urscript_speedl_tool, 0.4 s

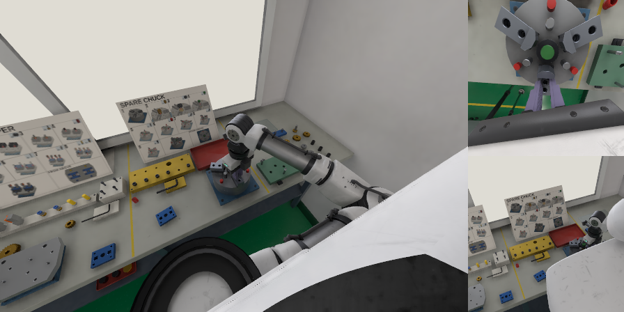R 15 502 349, -1 100 0, 73 0 69, 15. Base. Head -26 49. Camera 1477, 0 75 66, 100 0 0

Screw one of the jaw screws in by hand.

speedl(in_tool([-0.001, -0.004, 0.000, 0.00, 0.00, 0.73]), a=5)
rq_move(255)
set_base([0.000, 0.000, 0.000])
set_head([0.00, 0.00])
